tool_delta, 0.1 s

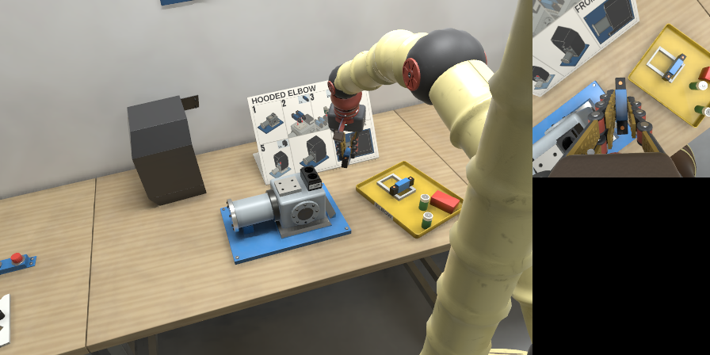R 171 766 1008, 9 96 27, 94 1 -34, 17. Base. Camera 969, -6 64 77, 100 9 0

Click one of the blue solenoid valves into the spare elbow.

R477467474506505482491 B500500500
